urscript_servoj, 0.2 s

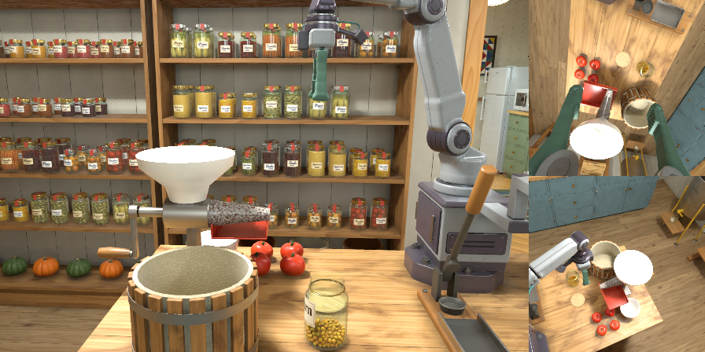R joints -23 14 72 0 92 22, 362 153 455, 1 0 -100, -2 100 0, 100. Camera 419 1051 487, 6 -97 -22, -100 -6 0
servoj([-0.3998, 0.2516, 1.2649, -0.0017, 1.6139, 0.3821])
rq_move(0)

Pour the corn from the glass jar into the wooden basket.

servoj([-0.4272, 0.2181, 1.3814, -0.0007, 1.4894, 0.3483])
